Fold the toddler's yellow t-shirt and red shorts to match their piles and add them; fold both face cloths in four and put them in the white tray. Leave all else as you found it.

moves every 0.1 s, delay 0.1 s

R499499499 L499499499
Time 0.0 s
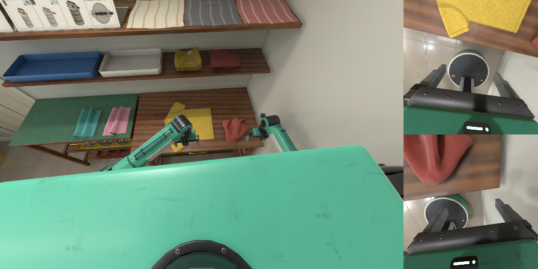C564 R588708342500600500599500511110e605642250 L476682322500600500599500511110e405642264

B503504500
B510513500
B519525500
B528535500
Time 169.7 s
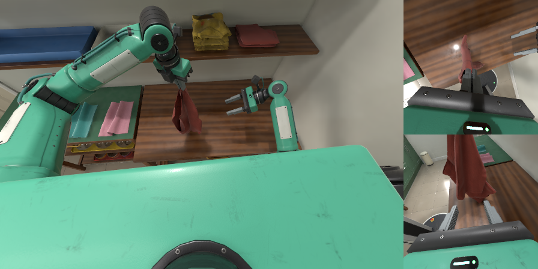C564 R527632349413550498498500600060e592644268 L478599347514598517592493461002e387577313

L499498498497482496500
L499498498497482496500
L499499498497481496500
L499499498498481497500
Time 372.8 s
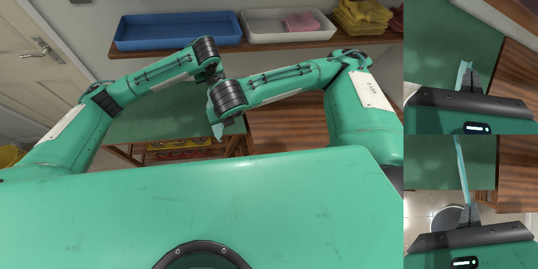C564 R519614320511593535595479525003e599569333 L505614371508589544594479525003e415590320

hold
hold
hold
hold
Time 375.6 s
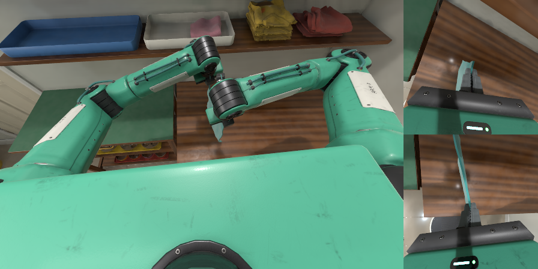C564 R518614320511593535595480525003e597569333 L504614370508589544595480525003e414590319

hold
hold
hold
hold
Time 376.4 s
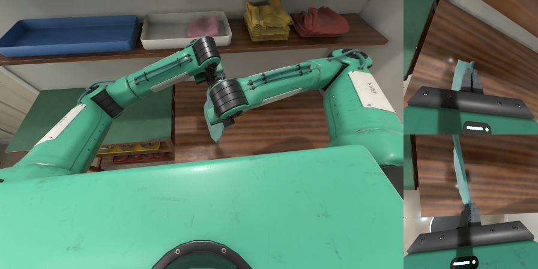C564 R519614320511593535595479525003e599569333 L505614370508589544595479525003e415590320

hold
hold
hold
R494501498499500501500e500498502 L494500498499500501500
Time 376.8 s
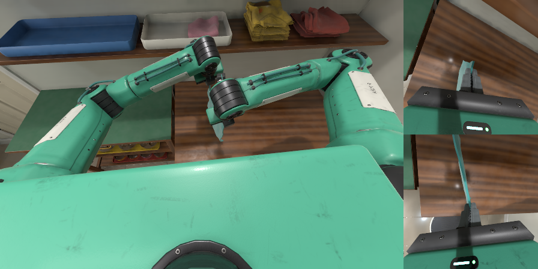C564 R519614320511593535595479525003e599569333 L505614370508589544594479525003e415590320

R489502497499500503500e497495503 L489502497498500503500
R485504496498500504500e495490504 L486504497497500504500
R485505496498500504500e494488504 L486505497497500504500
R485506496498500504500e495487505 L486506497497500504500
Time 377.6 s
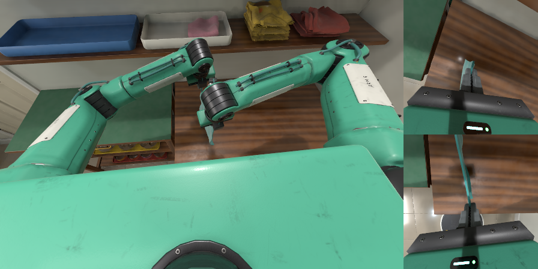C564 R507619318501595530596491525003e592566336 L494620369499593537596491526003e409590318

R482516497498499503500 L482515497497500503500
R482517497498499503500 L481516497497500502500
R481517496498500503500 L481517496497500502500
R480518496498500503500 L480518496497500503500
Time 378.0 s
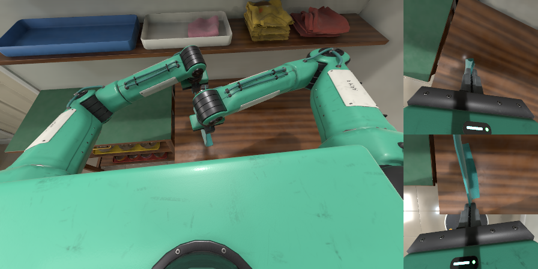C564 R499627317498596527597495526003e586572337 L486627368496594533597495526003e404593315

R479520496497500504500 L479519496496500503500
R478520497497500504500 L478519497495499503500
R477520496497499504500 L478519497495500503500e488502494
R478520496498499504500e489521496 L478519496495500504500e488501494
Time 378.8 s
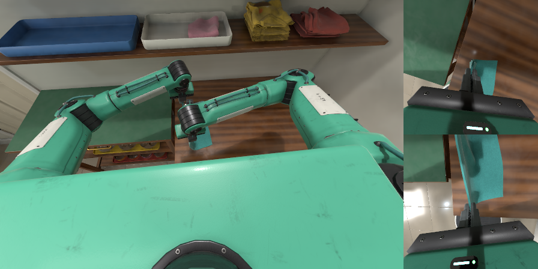C564 R482644315488598519596507526003e575588335 L468643366488597520597507525003e395597309

R484512497497500504500 L483514498496499504500
R485512497497499504500 L485512498496500504500
R487511498497499504500 L487511497497500503500
R493507498 L492506498498500502500
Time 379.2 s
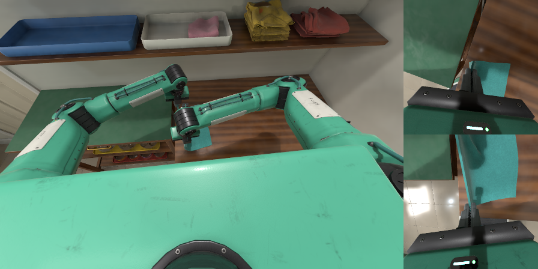C564 R475649314483598514596513526003e573593333 L462649365483598514596513525003e393598307

R498501498499500501500
R500499499
hold
hold
L500499499
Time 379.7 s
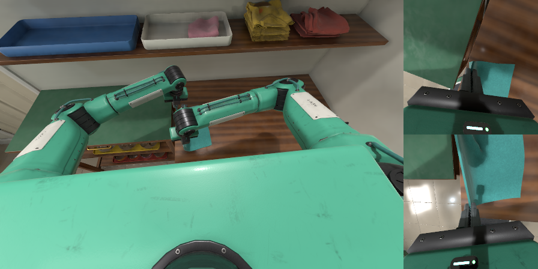C564 R475650314483598513596513526003e573593333 L461650365482598513596514525003e393598307

R501499499 L501499499
hold
R501499499
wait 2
R511500503499500504500 L511500503498499503500
R521502506497500506500 L521501506497499506500
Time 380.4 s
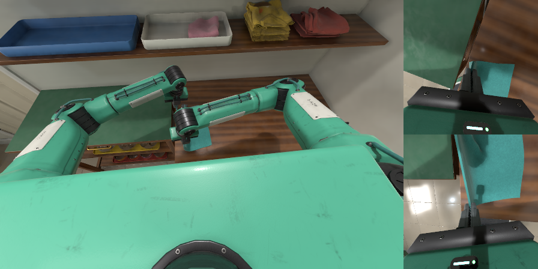C564 R477650315481597513595515526003e577593333 L463650366481598512595515526003e396598309

R528503508497499507500e544497490 L527502507496499507500
R527505507497499508500e544496488 L526504506496499507500
R526507506497499508500 L525507505496499507500
R526510506496499508500 L525510505496499508500
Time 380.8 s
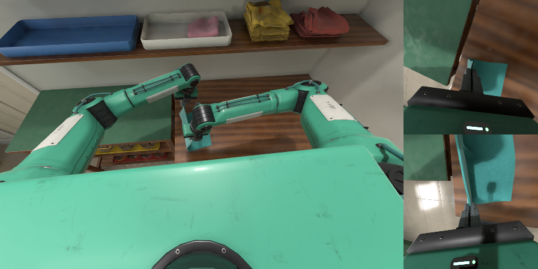C564 R487652318471595508593526526003e594592327 L473652369471596505593526526003e411597315

R526512506497499508500 L524513505496499508500
R525515506497499508500 L524516506496498508500
R523518505497499508500 L521518506496498508500e546498505
R520519505497499508500 L518519505496499507500e546497504
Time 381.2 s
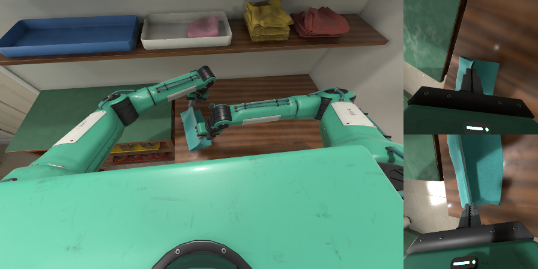C564 R498659321460592503589538526003e611593318 L483659371460592498588539526003e430597318

R516520503497499508500 L515519504496499507500
R513520502497500508500 L514520503497499507500
R510520502497500507500 L510519501498499506500
R507518502498500505500 L506517501498500504500
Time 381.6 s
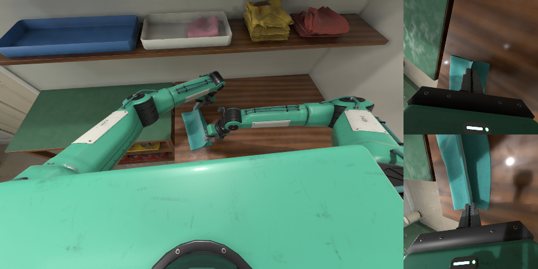C564 R504668323450587499584549524003e619594311 L489668373451587492584549525003e448597317

R503516501499499504500 L503515501498500503500
R501515500499499503500e500502499 L503514501498499503500
R501509500499500502500 L502508500
hold
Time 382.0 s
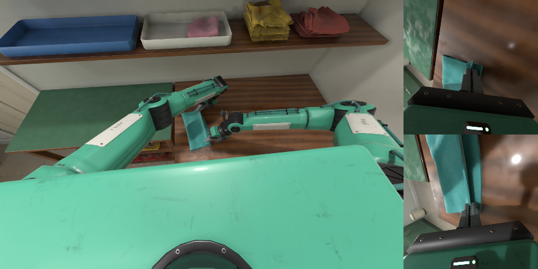C564 R505674324446584497581553524003e620595309 L491674374448585489582553524003e459598315

hold
hold
hold
L499498498500500501500
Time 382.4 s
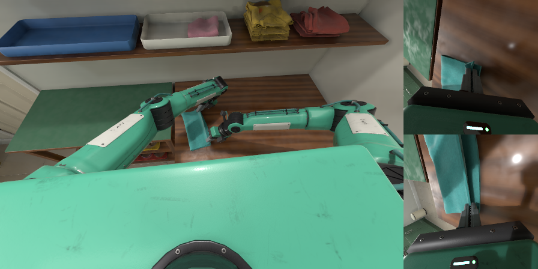C564 R505674324446584497581553524003e620595309 L491674374448585489582552524003e459598315

R498499498 L498498497
hold
hold
hold
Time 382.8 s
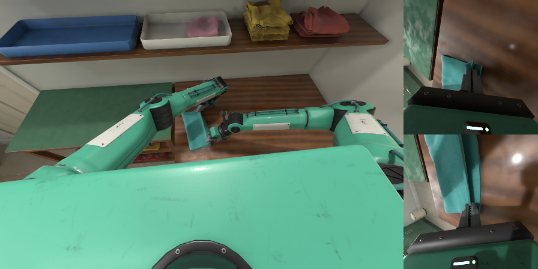C564 R505674323446584497581553524003e620595309 L490674374448585489581553524003e458598315

hold
R501499499 L500498499
R502498499500500500515 L501498499500500500514
R502497499500500500508 L501496498500500500508
R501496499500500500516 L500495498500500500519
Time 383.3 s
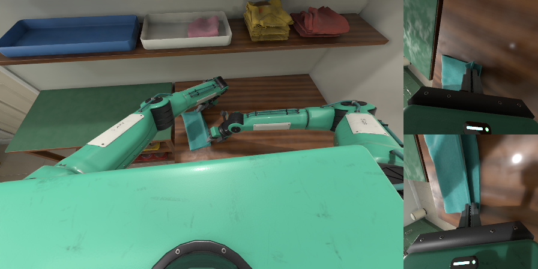C564 R505673323446584497581553524014e621595309 L491674374448585489581553524011e459598315

R500494499 L499494498
R499493499500500500521 L499494498501500500520
R499494499 L499494498
R500496499 L499495499
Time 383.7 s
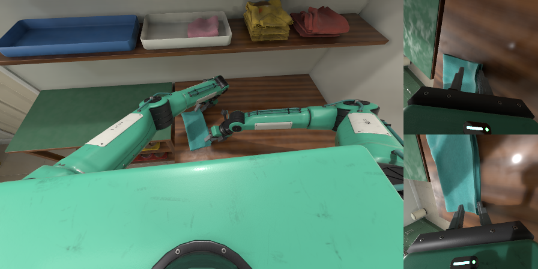C564 R506671324446584497581553524032e621594309 L491672374448585490581553524032e457597315

L499497499
hold
R499499499
R499498499500500500504 L499498498
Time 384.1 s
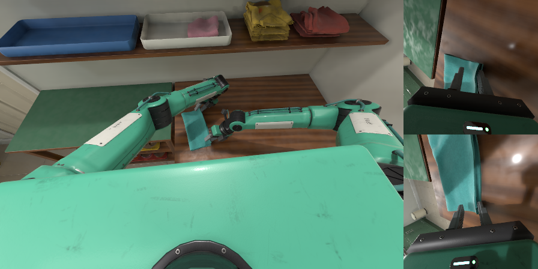C564 R506670324446584497581553524033e621594309 L491671374448585490581553524032e457597315

R500497499 L500496497
R502494499 L501494497500500500504
R504490499 L502490496
R506486499 L503486495
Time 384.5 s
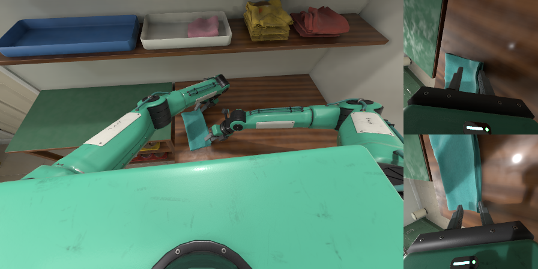C564 R507668324446584497581553524036e623592309 L492668373448585490581553524036e456597316

R507482500 L504482494
R507481501500500500503 L505482493
R504488501 L503488494
R501495500500499500497 L500495497500500500503
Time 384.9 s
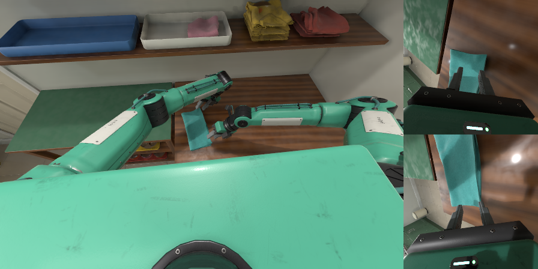C564 R510662324446584497581553524039e626588308 L494662371448585490581553524036e453596317

R499499499
L499499499500500500495
hold
R499499499501500500505
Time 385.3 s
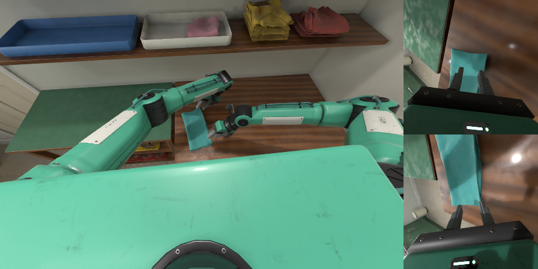C564 R510662324446584496581553524035e626588307 L494662371448585490581553524034e453595317

hold
hold
hold
R500499499502495498500 L487499496499506497505
R500499500504489497504 L475499493498513495503e454503505
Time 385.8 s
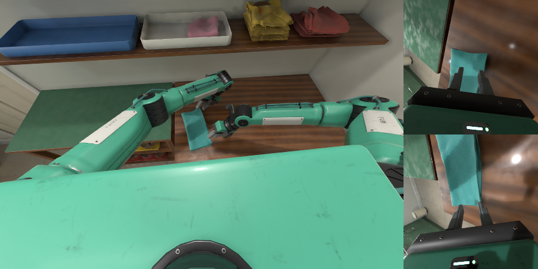C564 R510662324447584496581552527034e625588308 L492662370449585491583552521034e449596318

R498499502505486497500 L468498492498515494500
R498499502506485498500 L470498491498515494500
R499499502506485498500 L473498491498515494500
R500499503505486497503e491492512 L476498491498515494504
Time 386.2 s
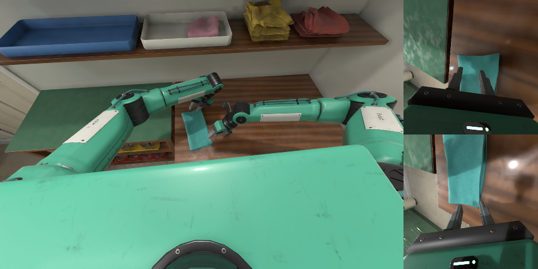C564 R510662325450586493575547545038e624586311 L482662368454589499589546503037e428597318

R499499504505486497500 L477498491498515494500
R498499503506485497500 L478498490498515494500
R498499504506486498500 L481498489498515494500
R499499505505486498503 L484498490498515494503
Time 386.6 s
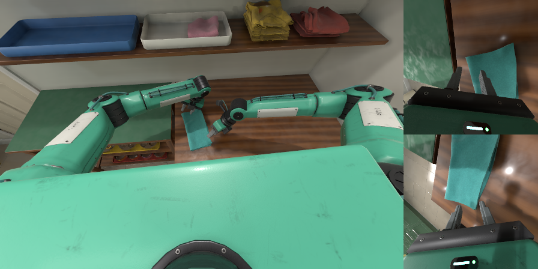C564 R510662327456589490565540564041e620583316 L473661364463593506591537482041e411597315

R500499505505486497500 L487499491498515494500
R499499505506486497500 L489499491498515495500
R498499506506486497500 L492500491498515495500e479495494
R498499506506485497503 L496500491498515494503e481495495
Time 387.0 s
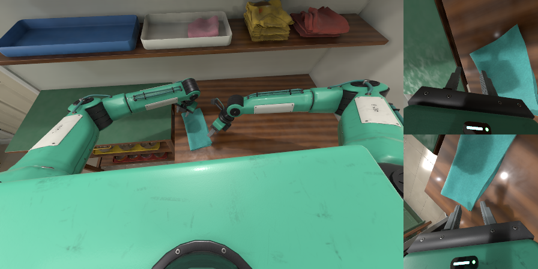C564 R509662330462592488550531581044e617582319 L468662360474596511586528458044e400596312

R498499506505486497500 L499499492498515494500
R496499506505486498500 L500499491498515494500
R496499507505486498500e487495510 L501499491498515494500
R495500508506486497503e486494511 L501501490498515494503
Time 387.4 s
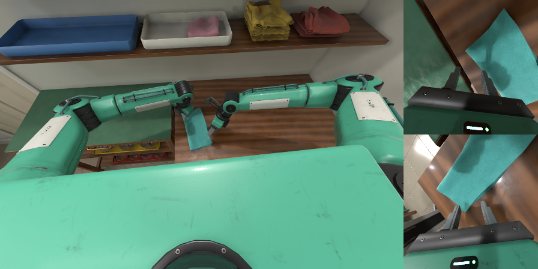C564 R508661333467593488534524591047e612580323 L468661357484598513578521441047e393595309

R494501509506486497500e485495511 L502501489498515494500
R494502510506486497500 L502501488498515494500
R492502510505486498500 L504501488498515494500
R491502511506486498503 L505502487498515494503
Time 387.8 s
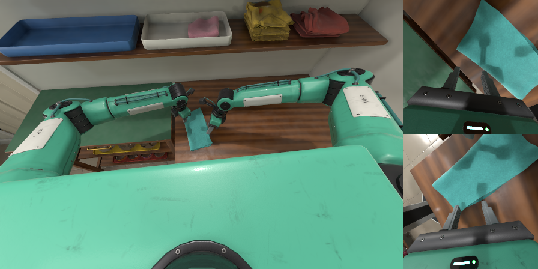C564 R506663338473596489513515598050e606578327 L469662352497599512562512423050e387595306

R491502511506485497500 L506503487498515494500
R490502512506485497500 L507503487498515494500
R489502512505486498500 L508502487498515494500
R489502512505486498503 L510502487498515494503
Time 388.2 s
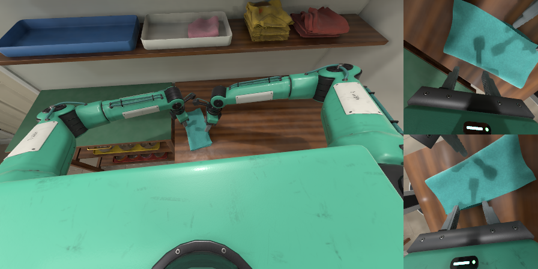C564 R501664343479597492491507599053e599578331 L472664347508599509544504410053e384596303

R490501513506486497500 L512503487498515494500
R490501512506487498500 L513504488499514494500
R493501507504492499500 L509502492499509496500
hold
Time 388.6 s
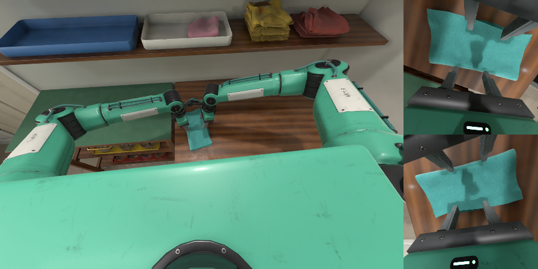C564 R498665348483598495475500597056e592577334 L477665343517599505527500404056e384597302

hold
R501499499
hold
hold
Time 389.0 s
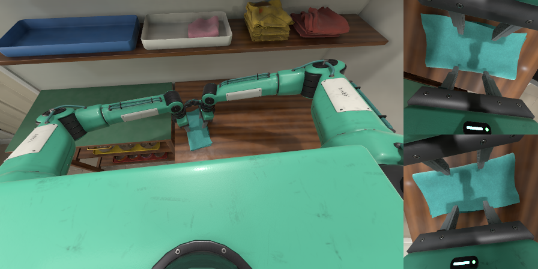C564 R497665348483598496474500597056e592577334 L477665343517598504526499404056e384597302

hold
R501499499 L500500500
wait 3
Re499505499
Re503517494
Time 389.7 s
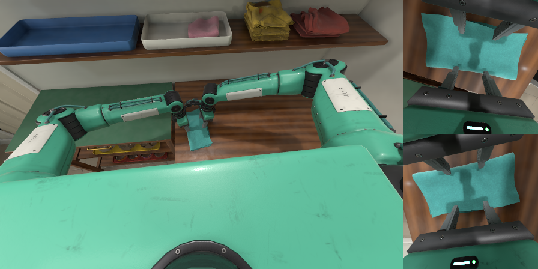C564 R498665348483598496474500597056e592578334 L477666343517598504526499404056e384597302

Re505529489
Re506534486
R500500499e503534486
Re501533485
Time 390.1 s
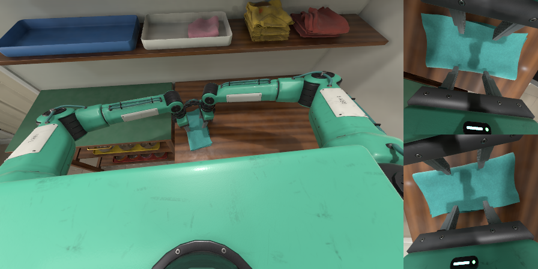C564 R498665348483598495474500597056e595590328 L477665343517598504526499404056e384597302

Re500532484
Re499524488
hold
hold
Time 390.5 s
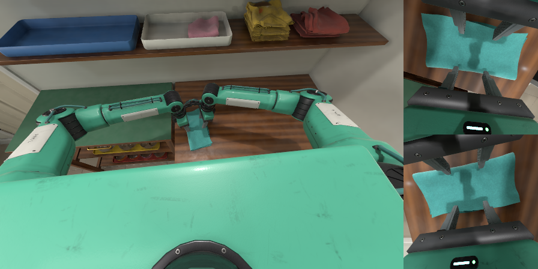C564 R498665348483598495474500597056e595600323 L477665343517598504526499404056e384597302

hold
R500500499 L500500499
R501505500 L502506499
R503511500 L504512500
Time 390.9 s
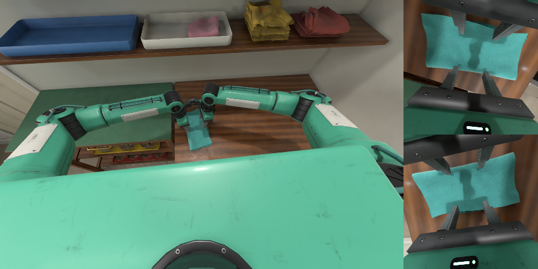C564 R498666348483598496474500597056e595600323 L477666343517598504526500404056e384598302

R503514500 L505514500
R503513500 L504512500
R502512499 L503511499e506502502
R501511499 L502511500
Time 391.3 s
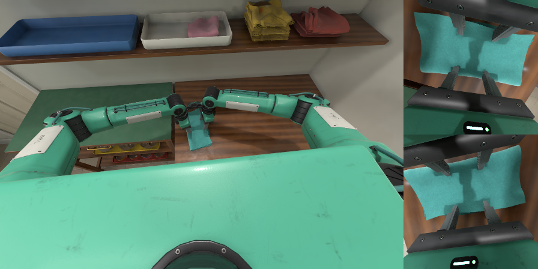C564 R499672349483598496474500597056e595602322 L479672343517598504526499404056e387600303

R501511499 L501510500
R501510500 L500509499
R500507499 L499507499
R499505499 L499506499
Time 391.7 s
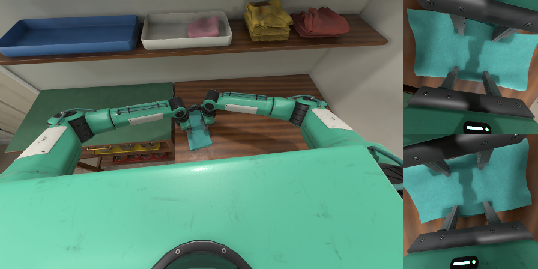C564 R499676349483598496474500597056e595604321 L479676344517598504526500404056e388601302

R500504499
hold
R500504499500500500494 L500505499500500501494
hold
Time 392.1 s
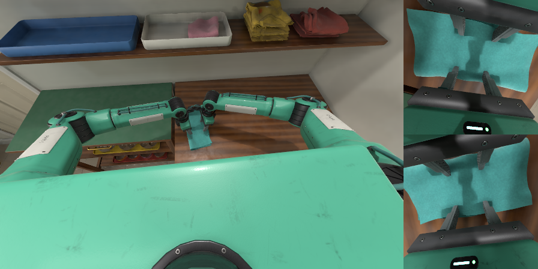C564 R499676349483598496474499597050e595604322 L479676344517599505527500404050e388602303

hold
hold
R500503499499500499493 L499504498499500500493
hold
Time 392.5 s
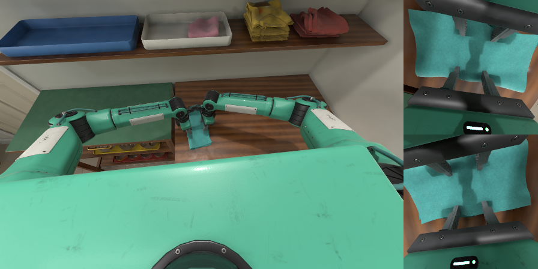C564 R499676349483599495474500597043e594604322 L479676344517599504526500404043e388602303

R500503499500500500500
R500503499 L499504498500500500500
R500503499500500500494 L499504499500500500494
hold
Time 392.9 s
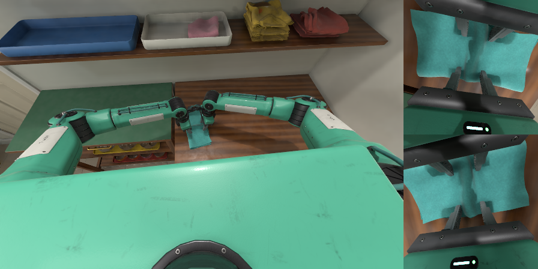C564 R499676349483598496474500597037e594604322 L479676344517598505526500404038e388602303

hold
hold
R500503499500500500494 L499504499500500500493
hold
hold
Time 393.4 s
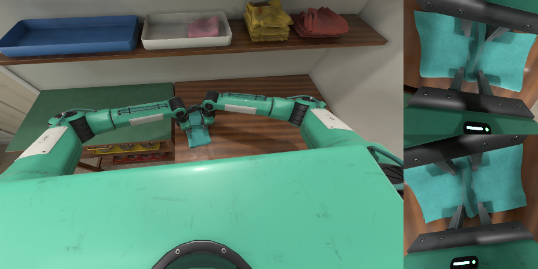C564 R499676349483598496474500597032e594604322 L479676344517598505526500404031e388602303

hold
R500504499500500500493 L499504498499500500494
hold
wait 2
R500503499500500500493 L499504499500500501493
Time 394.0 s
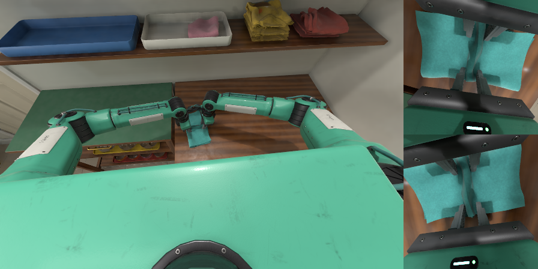C564 R499676349483598496474499597025e594604322 L479676344517598504526500404026e388602303

hold
hold
hold
R501504499499500500493 L499505499500500500492
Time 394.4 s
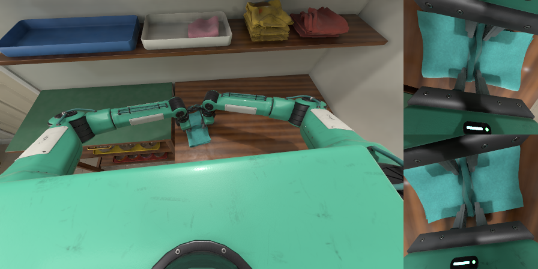C564 R499676349483598496474499596014e594604322 L479676344517598505526500404014e388601303

hold
L499504498
hold
R501504499500500499494 L499505499499500500494
hold
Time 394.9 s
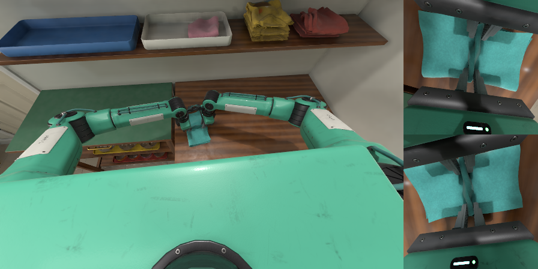C564 R499676349483598495474500596011e594604322 L479676344517598505526500404011e388602303

hold
hold
R501504499500500500495 L499504499500500501495
hold
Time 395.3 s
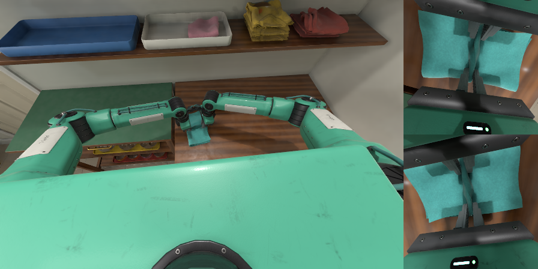C564 R499676349483598496473500596010e594604322 L479676344517598504526500404010e388602303

R501504499499501500495 L499505499500500500495
R501504499499501499495 L499504499500500500495
R501504499500500499495 L499504498500500500495
hold
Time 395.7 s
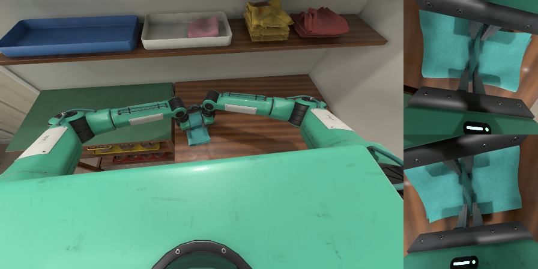C564 R499676349483598496474500597009e594604322 L479676344517598504526500404009e388602303

hold
hold
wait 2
R501490500502500500500 L500490499502500501500
R501476501504500501500 L500476500504500502500
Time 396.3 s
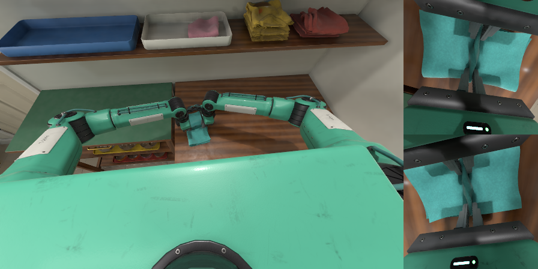C564 R499673349483598498473497596008e595603321 L479673344517598506526502404008e387601302

R500467501505500502500 L500467501506500502500
R500465500505501501500 L500464499506500502500
R500464500506500501500 L499464498505500502500
R500465500506500501500 L499464499505501502500
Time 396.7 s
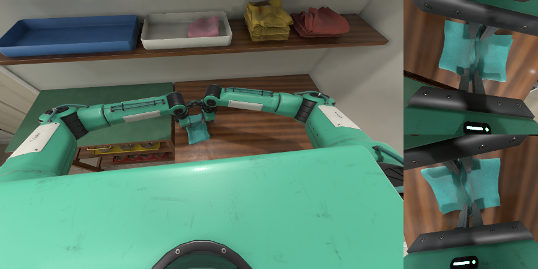C564 R499660349481598505474490596008e599598323 L479660344514598513526509404008e385595304

R501465501505500501500 L500465500506501502500e497482507
R501464502505500502500 L500466501506500502500e499482508
R500464502506500502500 L499467501505500502500
R500468502506500501500 L499469501505500501500
